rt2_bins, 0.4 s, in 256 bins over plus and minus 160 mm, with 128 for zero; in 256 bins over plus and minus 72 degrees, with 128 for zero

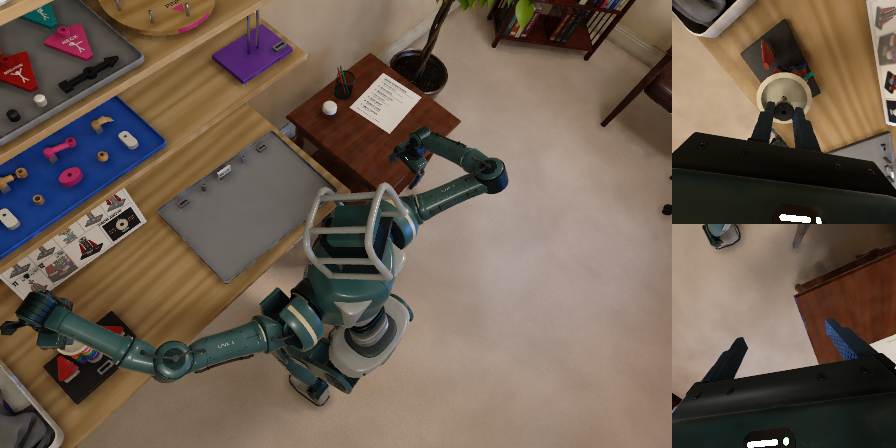R 169 -518 74, 0 0 -100, 99 -17 0, 110. L 420 621 250, 0 0 -100, 71 -71 0, 26. Base. Camera -148 539 1553, 21 -43 -88, -74 -66 15

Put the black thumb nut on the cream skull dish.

0 128 128 128 128 128 128 0 128 128 125 128 128 128 255 128 128 128
